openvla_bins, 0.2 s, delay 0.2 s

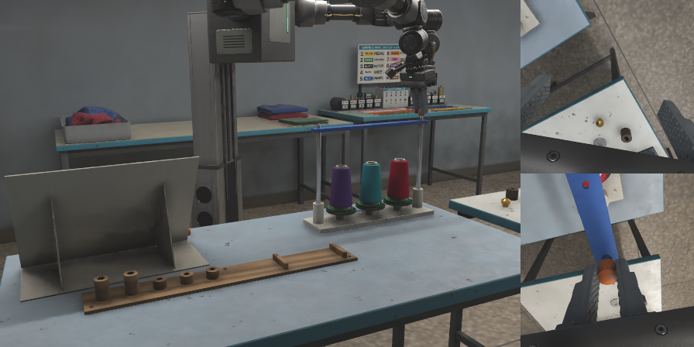R 497 -198 1530, 20 94 29, -39 -20 90, 18. L 574 -243 1753, 2 98 22, 35 -21 91, 110. Camera 485, -2 -98 -22

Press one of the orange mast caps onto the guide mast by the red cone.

128 129 129 128 128 128 0 128 128 128 128 128 128 255
